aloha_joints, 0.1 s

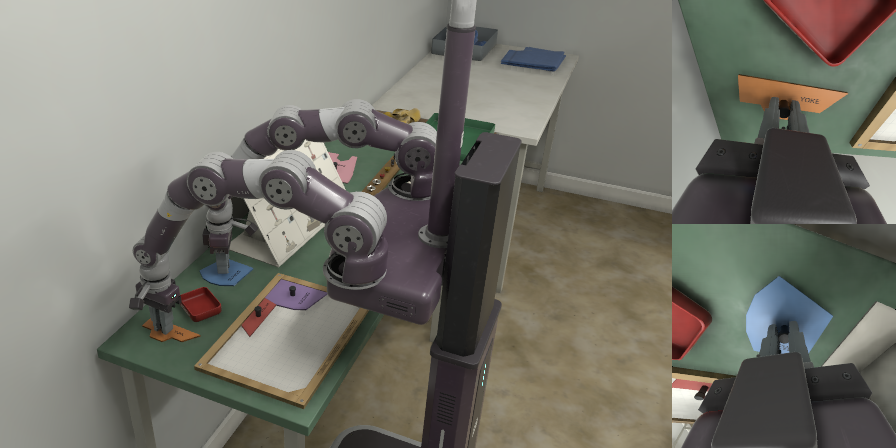R joints -19 69 16 59 0 36 -7, 535 -28 24, 0 0 -100, 43 -90 0, 17. L joints 7 61 25 61 0 33 -100, 533 245 24, 0 0 -100, -100 7 0, 16. Torso joints 805. Base. Camera -364 1255 1122, 34 -78 -53, -91 -41 1
[0.117, 1.072, 0.442, 1.059, -0.004, 0.570, -1.753, 0.17, -0.326, 1.203, 0.274, 1.027, -0.001, 0.633, -0.115, 0.18, 0.805, 0.000, 0.000, 0.000]

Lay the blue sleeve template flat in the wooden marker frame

[0.118, 1.069, 0.442, 1.061, -0.003, 0.572, -1.754, 0.00, -0.325, 1.204, 0.273, 1.025, 0.000, 0.637, -0.117, 0.01, 0.805, 0.000, 0.000, 0.000]
